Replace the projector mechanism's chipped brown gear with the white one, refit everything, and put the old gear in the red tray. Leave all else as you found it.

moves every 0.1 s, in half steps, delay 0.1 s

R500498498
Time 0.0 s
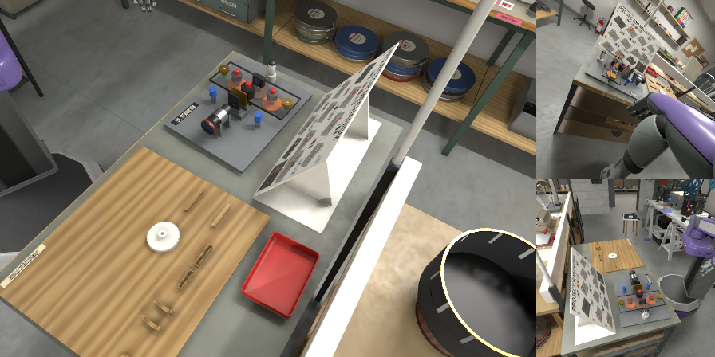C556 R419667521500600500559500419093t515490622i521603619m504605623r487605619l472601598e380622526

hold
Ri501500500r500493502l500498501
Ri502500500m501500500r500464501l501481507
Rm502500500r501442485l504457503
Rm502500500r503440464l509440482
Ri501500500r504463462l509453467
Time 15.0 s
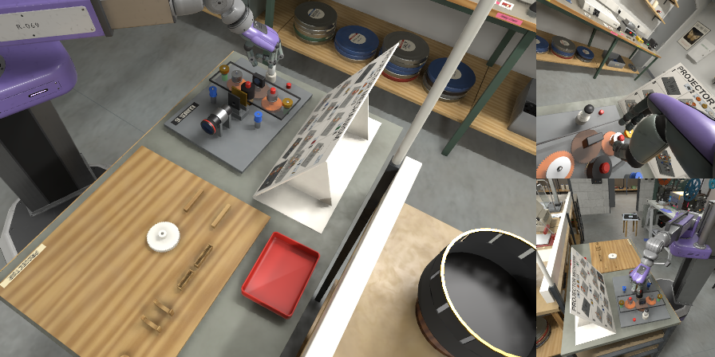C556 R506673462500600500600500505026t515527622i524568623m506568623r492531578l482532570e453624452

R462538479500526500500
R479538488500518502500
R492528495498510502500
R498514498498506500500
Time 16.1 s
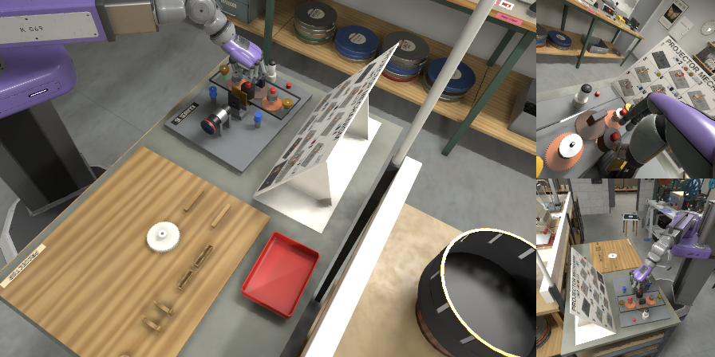C556 R498681458500600500599500484026t515527622i524568623m506568623r492531578l482532570e445632454

R500522502t500503500i500497500m500498500
R502530502t500506500i500494500m500495500
R502524500t500506500i500494500
R500516498t500506500i500494499m500495500
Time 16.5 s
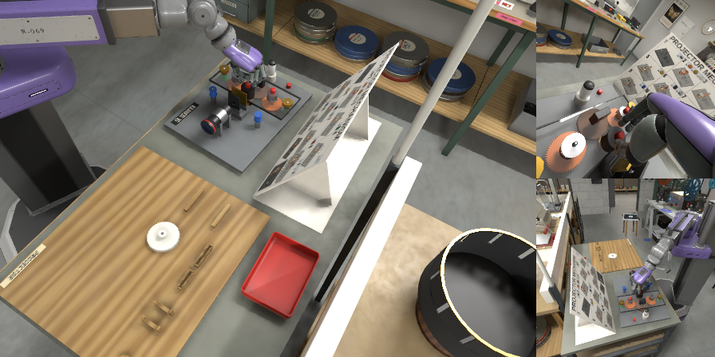C556 R498686458500600500599500484019t515530622i524564623m506564623r492531578l482532570e445635454

Rt500505500i500495499m500495500
Rt500502499i500499500m500499500
Rt501510496i499497499m500497498r500499497l501499499
Rt502520491i498492498m500493496r500499496l501499496
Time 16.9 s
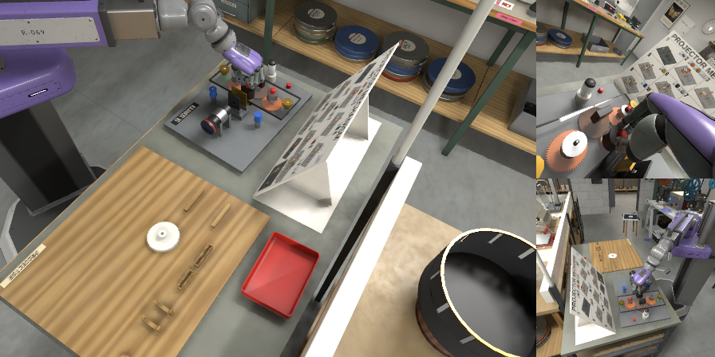C556 R498687458500600500599500484011t515534622i524559622m506560623r492531578l482532570e445636454

Rt503526487i498488496m500489494r500499496l502499496
Rr500499496l502499496
Rt503526488i498489496m499489495r500499496l501499496
R500494500r500499496l501499496
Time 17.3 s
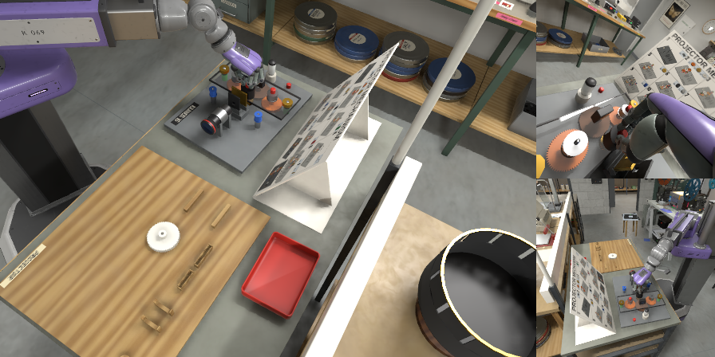C556 R498687458500600500599500484006t516536621i523556621m507558621r492530574l483531565e445637454

R500492500r500499496l501499496
R500490498r500499496l501500497
R502488498r500499496l501500497
R502486498r500499496
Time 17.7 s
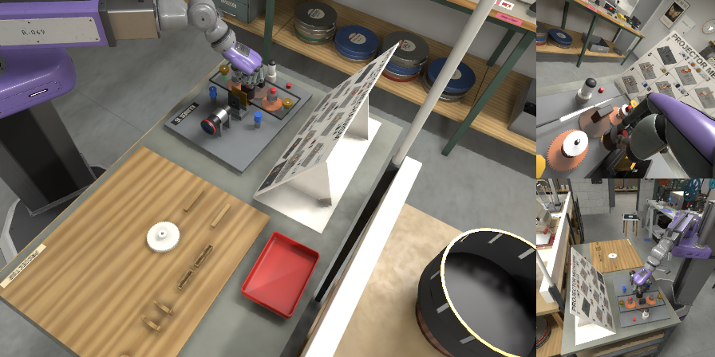C556 R498687458500600500599500484005t516537621i523556621m505558621r492529569l484530560e445636454

Rt502520491i499492497m500492496l500500499
Rt501506498i500497499m500497499r500500501l500500501
Rt500499500i500499500m500499500
Ri499499500m500499500
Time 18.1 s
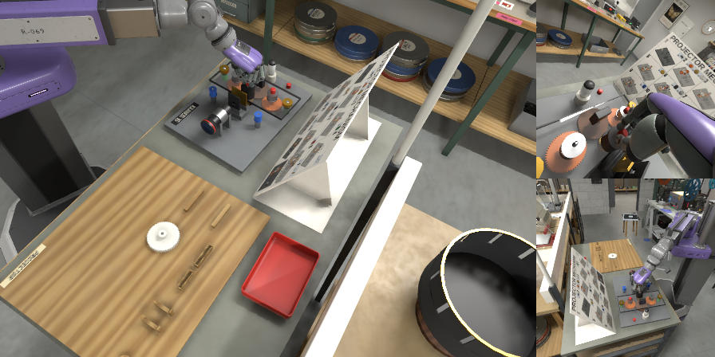C556 R498685458500600500599500484006t516536621i524557621m505558622r492528568l484530559e445635454

R498498498t500501500
R498494498
R498490498
R498488498t500503499
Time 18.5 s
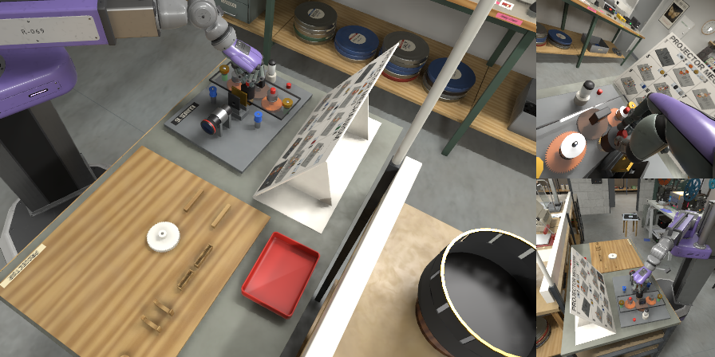C556 R498685458500600500599500484008t516534622i523557622m505558622r492528569l484530559e445635454

R498486498t500504499m500499499
R498486498i500498499
R498486500t500505499
R498490500m500498499
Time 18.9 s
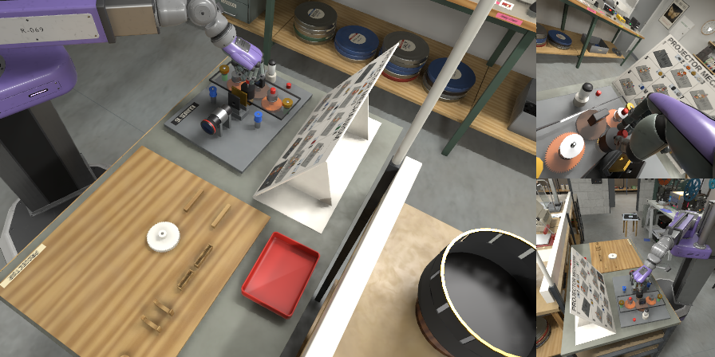C556 R498683458500600500599500484008t516535622i523557622m505559622r492528569l484530559e445633454

Rt500504499i500505501m501501501r499503509l498503511
Rt500508497i499503501m501499500r499503507l499502510
Rt501513495i499498500m500495498r499501501l500501504
Rt500508497m500495498r500499496l501499496
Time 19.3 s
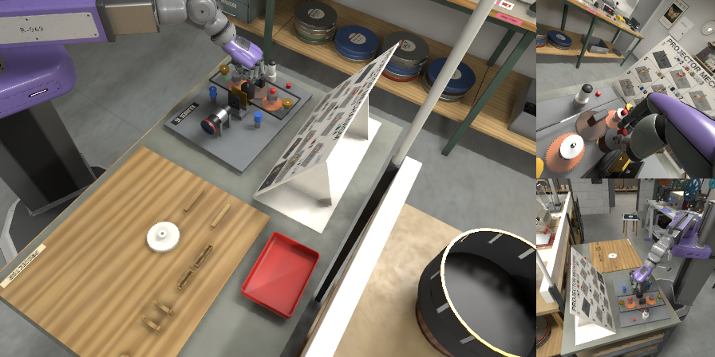C556 R498682458500600500599500484008t516538621i523561622m506561623r492531576l482532568e445632454

Rt500506498l502499496
Rt499503499i500499500m500497499r500499496l502500496
R497490490t499501500i500501500m500498499r500499496l501500497
R494478472l500501499
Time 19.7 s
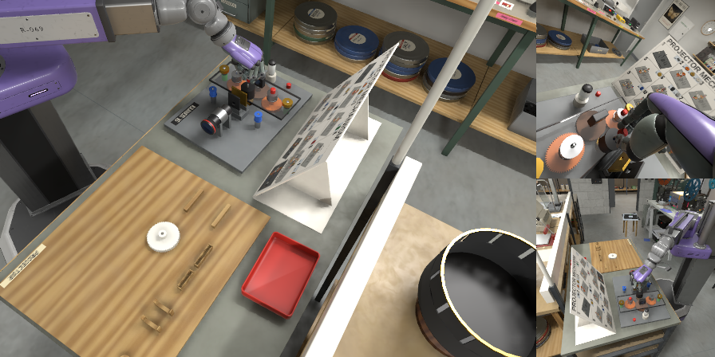C556 R498682458500600500599500484008t516538621i523560622m506561623r492529572l484531562e445632454

R490474443500502500500i500501500r500500498l500500501
R485482407t500501500m500499500r500501500l500500503
R483492383r500501501l500500504
R480498375500502500500t500501500i500501500r500501502l500501504
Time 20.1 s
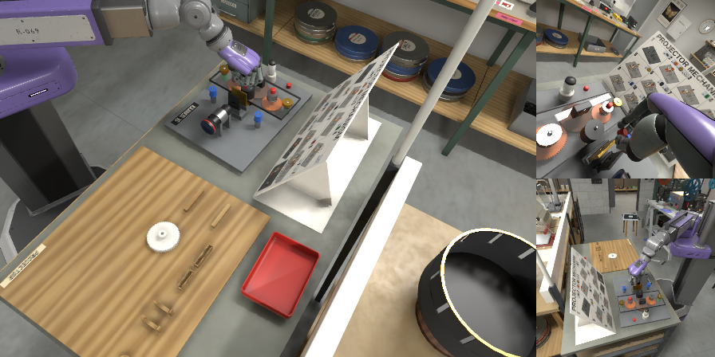C556 R496678445500600500599500483010t516537622i524561623m506561623r492529571l483531563e443629446

R478502377
R475504380r499500502l500501503
R469502382500502500500i500501500
R463500383t500500499r500500501l500500503
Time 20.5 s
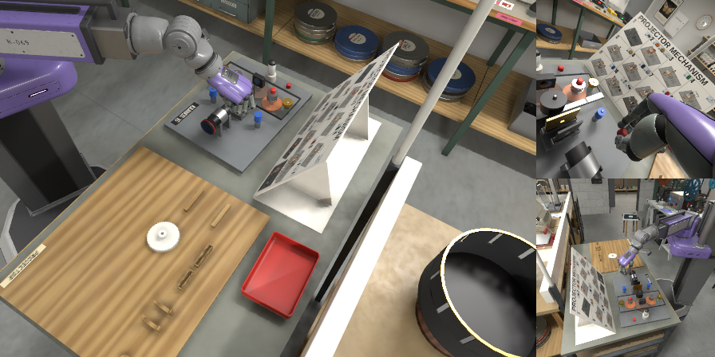C556 R492679422500600500598500483010t516536622i524562623m506561623r492530574l482531566e439630427

R457498383498504500500
R457498383m500499500
R455498387t500504499i500498499m500496498
R451498383500502500500t501509497i499496499m500494497r500500497l501500498
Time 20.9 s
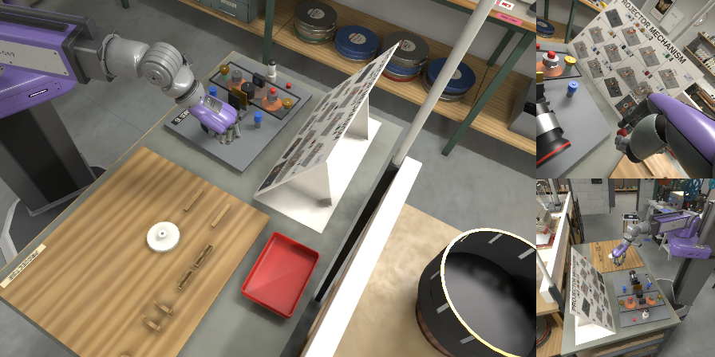C556 R484679399500600500598500481011t516536621i524563623m506561623r492530575l482531568e432630409

R445498384t501514495i499493498m499492496r500499496l502500497
R441498384t501516494i499492499m499491496r500499496l502500496
R437496389498502502500t501516494i499492498m499490496r500499496l502500496
R431496393498504502500t501515494m500491496r500499496l501500496
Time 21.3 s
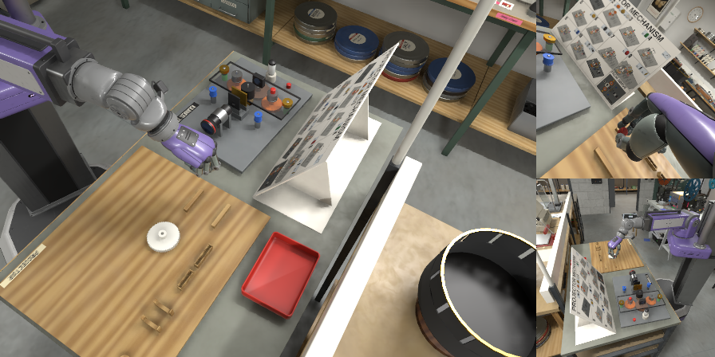C556 R473679377501600501598500480005t516539621i523560622m505559622r492530572l483531564e423630391

R426496399t500511496i499495499m500494498r500499496l501499496
R420498404t500507497i499497499m501497498r500499496l500500497
R421502410498502500500t499505499i500498500m500498499r500499496l500500498
R423510414t499502499i500499500m500498499r500500497
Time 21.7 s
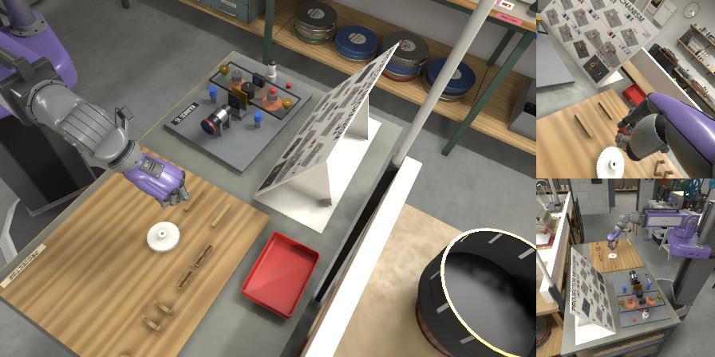C556 R459679357500600501598500479006t516538621i523560622m506559622r492528567l483530559e412630376

R425518418t499502499i500501500m500498499r499501498l501500501
R428528421500502502500t499501499m500499499r499501500l500501503
R436542431m500499500r499501503l500501505
R449554440t500501500i500501500m501500500r500501504l500501506
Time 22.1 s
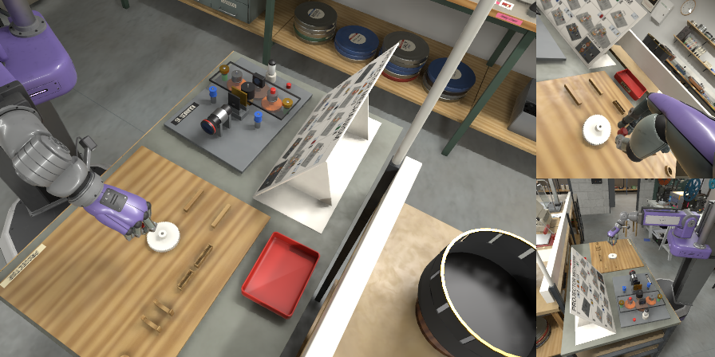C556 R444683341500600501597500478009t515537621i523561623m506560622r492529567l483531559e400632363

R464564451498502500500t500502500i500499500m500498500
R477572464m500497499
R486570479
R493558490m500498499
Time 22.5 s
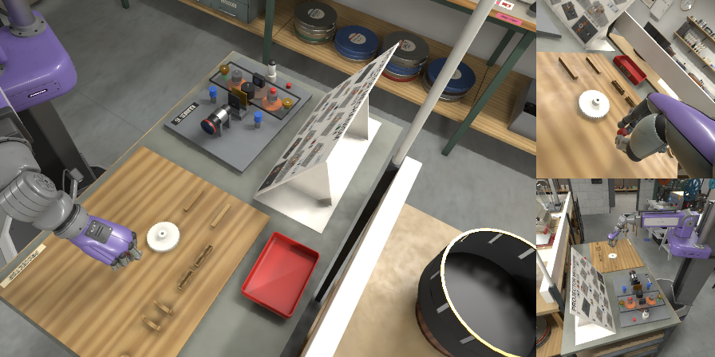C556 R438696333500600500597500477009t515537622i524561623m506560622r492530571l483531564e394642355

R496538498500502500500t500501500m500499500
R496520500t500501500i500501500m500501500r500500499l500500499
R496508498t500499500r500500499l500500499
Ri500501500m500501500r500500499l501500500
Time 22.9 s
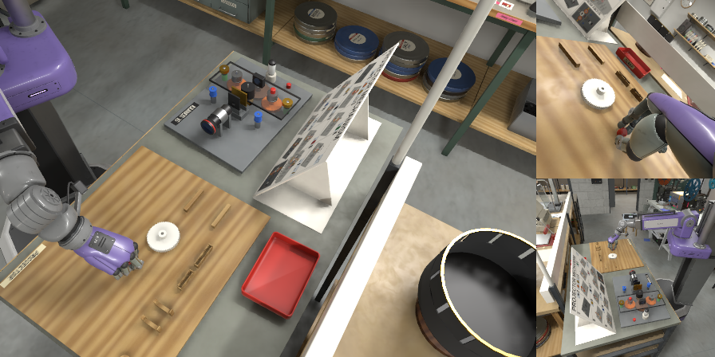C556 R437703332500600500597500476010t515536622i524561623m506560622r492530571l482531563e394649354

Rt500498500i500502500m500501500r500500501l500500501
Rm500502500
Rt500494500i500505500m500505500r500500501l500500502
Rt500493500i500506500m500507500r500501503l500500504
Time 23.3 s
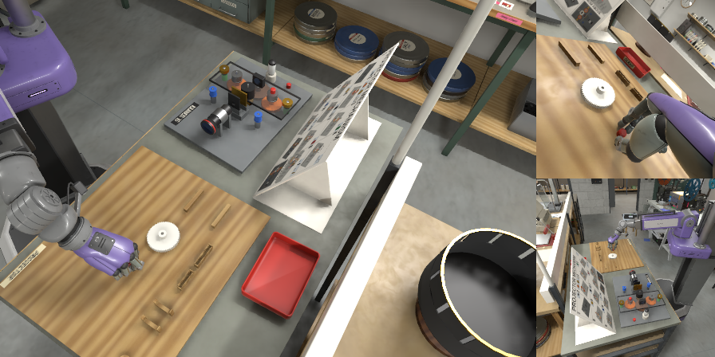C556 R437704332500600500597500476014t515534622i524563623m506562622r492530572l482531564e394650354

Ri500504500m500505501l500500504
Rm500502500r499501503l500500504
R498496500r499501503l500501502
R498476502500498500500l500501502
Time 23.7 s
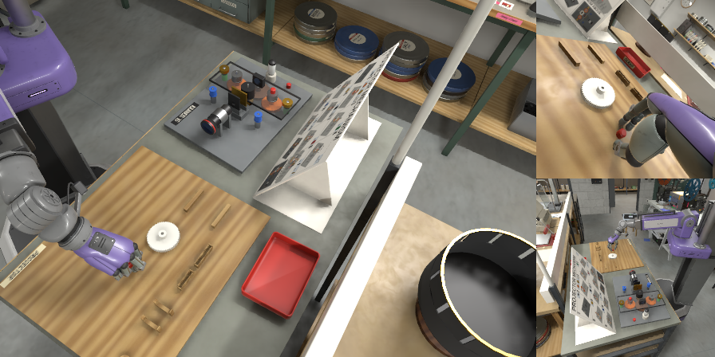C556 R437704332500600500597500476025t515528622i524568623m506568623r492531576l482531568e394650354

R502452506500496500500l500501502
R512426521500492500500
R523412538500490500500
R539416561500488500500
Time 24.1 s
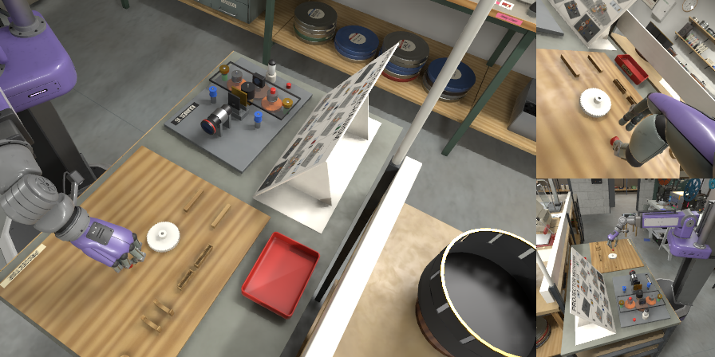C556 R439694334500600500598500480025t515528622i524568623m506568622r491532578l482532570e395643355

R550434578500490500500
R561456592502490500500
R566472599502492500500
R570486601502492498500
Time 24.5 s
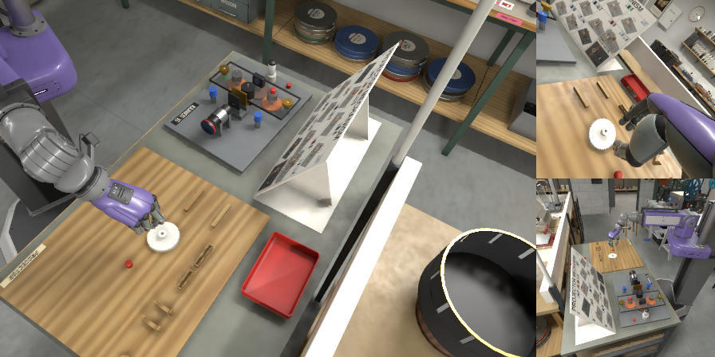C556 R449682349499600500599501486025t515528622i524568623m506568622r491532578l482532570e402633365

R570496599500492498500
R570498597500492498500
R566498597502492500500
R564498599502492500500
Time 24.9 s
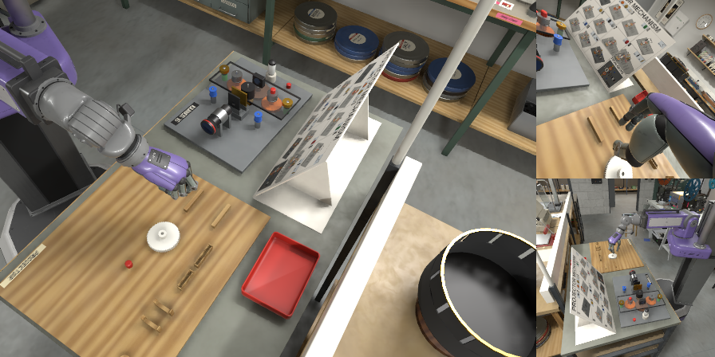C556 R464681369499600499600501491025t515528622i524568623m506568622r491532578l482532570e413631379

R560498600502492498500
R560498602502492498500
R560498602502492498500
R564500605502490498500
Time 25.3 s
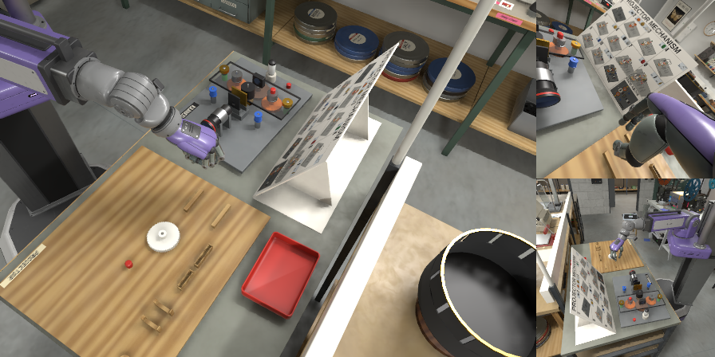C556 R476681388499600500600501496025t515528622i524568623m506568622r491532578l482532570e424631393

R562500605500490498500
R563502607500490500500
R560502604502492500500
R560500606502490498500
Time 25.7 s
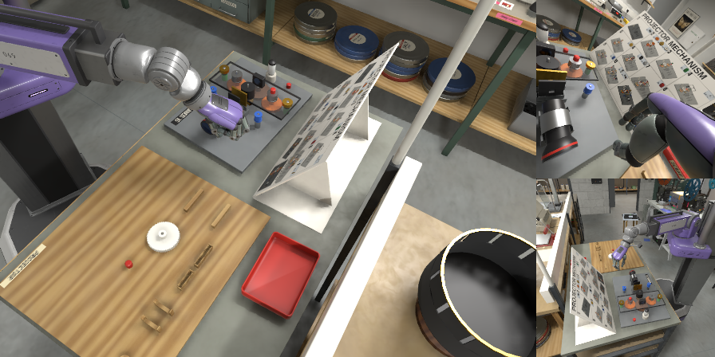C556 R489681409499600499600501503025t515528622i524568623m506568622r491532578l482532570e435631408

R558496602502490498500
R558494602502490498500
R556496602502490500500
R554498602502490500500
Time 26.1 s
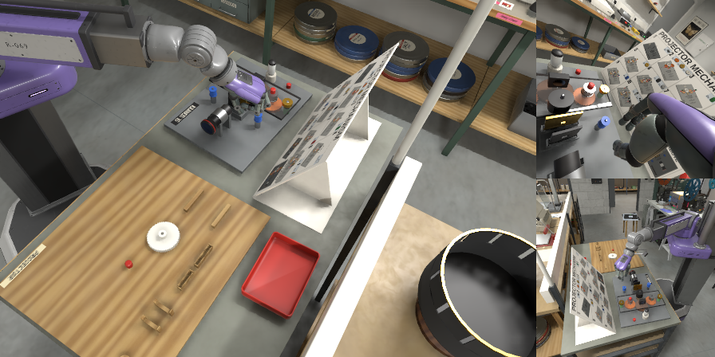C556 R501681429500600500600500509025t515528622i524568623m506568622r491532578l482532570e447631423

R554498602500490500500
R552498596500490498500
R545500589502492498500
R531508562502494498500
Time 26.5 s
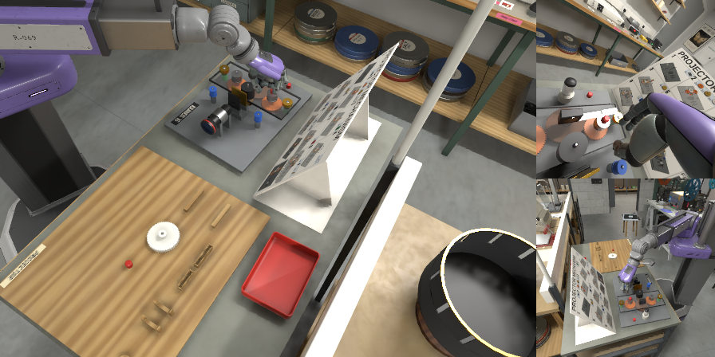C556 R512681449499600499599501516025t515528622i524568623m506568622r491532578l482532570e459631438

R517516537502494500500
R505514514
R500506504
hold
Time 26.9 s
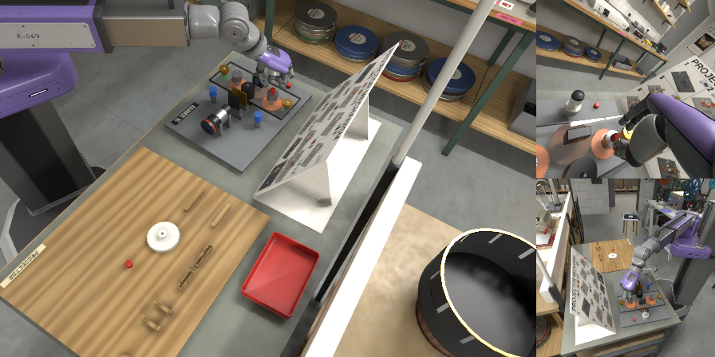C556 R516684456499600500598501519025t515528622i524568623m506568622r491532578l482532570e464633444

hold
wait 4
R500512498
R500524498t500503500i500498500m500499501
R500530498t500506500i500495500m500496501
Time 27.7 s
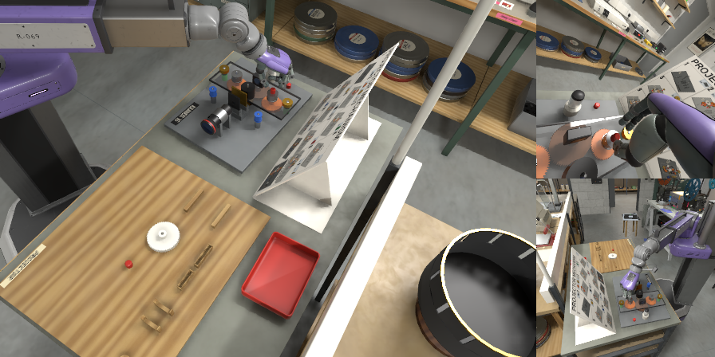C556 R516684456499600500598500519025t515528622i524568623m506568622r491532578l482532570e464634444

R498524498i500494500m500495500
R498514498t500505499i500494499m500494499
Rt500505500i500495499m500494500
Rt500504499i500499500m500498500
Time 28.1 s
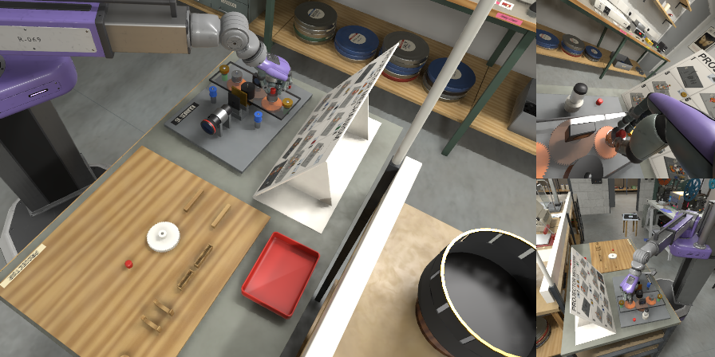C556 R516689455499600500598501519014t515533622i524562623m506563623r491532578l482532570e464638444

Rt501512495i499496499m500496497r500499497l501500498
Rt502521490i498491498m500492495r500499496l502499496
Rt503525487i498488496m499490494r500499496
Rm499491496r500499496l502500496
